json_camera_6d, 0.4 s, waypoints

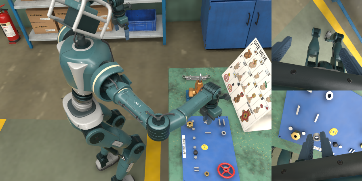R 343 143 1309, 9 69 72, 53 58 -62, 17. L -79 -332 1582, 9 68 72, 53 58 -62, 110. Base. Camera 1196, -9 -68 -72
{"right": {"position": [0.343, 0.143, 1.309], "rotation": [0.844, -0.438, 0.309, 0.527, 0.579, -0.622], "gripper": 0.017}, "left": {"position": [-0.079, -0.332, 1.582], "rotation": [0.844, -0.441, 0.306, 0.529, 0.582, -0.618], "gripper": 0.110}, "base": [0.000, 0.000, 0.000]}

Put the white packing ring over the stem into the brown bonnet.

{"right": {"position": [0.341, -0.011, 1.365], "rotation": [0.532, -0.648, 0.545, 0.841, 0.332, -0.427], "gripper": 0.011}, "left": {"position": [-0.079, -0.332, 1.582], "rotation": [0.844, -0.441, 0.307, 0.529, 0.582, -0.618], "gripper": 0.110}, "base": [0.000, 0.000, 0.000]}
